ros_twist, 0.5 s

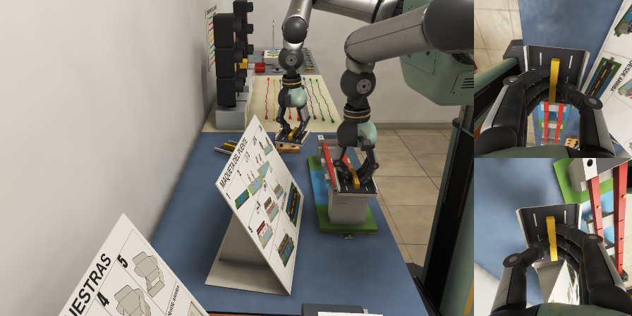R 452 -113 165, -6 2 -100, -91 42 6, 6, tips 0 -13 144, 23 11 146, 0 11 147, -23 11 146. L 350 219 172, -7 1 -100, 99 -14 -7, 6, tips 0 13 144, 23 -11 147, 0 -11 147, -23 -11 146. Base. Camera 651 1081 636, -1 -90 -43, -100 3 -3

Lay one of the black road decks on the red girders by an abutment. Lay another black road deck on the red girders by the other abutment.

right_twist: {linear: {x: -0.124, y: 0.017, z: 0.005}, angular: {x: 0.00, y: 0.00, z: 0.32}}
right_gripper: {position: 0.000}
right_thumb: {thumb_x: 0.000, thumb_y: 0.000, thumb_z: 0.000}
right_index: {index_x: 0.000, index_y: 0.000, index_z: 0.000}
right_middle: {middle_x: 0.000, middle_y: 0.000, middle_z: 0.000}
right_ring: {ring_x: 0.000, ring_y: 0.000, ring_z: 0.000}
left_twist: {linear: {x: -0.006, y: -0.127, z: -0.003}, angular: {x: -0.01, y: 0.01, z: 0.02}}
left_gripper: {position: 0.000}
left_thumb: {thumb_x: 0.000, thumb_y: 0.000, thumb_z: 0.000}
left_index: {index_x: 0.000, index_y: 0.000, index_z: 0.000}
left_middle: {middle_x: 0.000, middle_y: 0.000, middle_z: 0.000}
left_ring: {ring_x: 0.000, ring_y: 0.000, ring_z: 0.000}
cmd_vel: {linear: {x: 0.000, y: 0.000}, angular: {z: 0.000}}
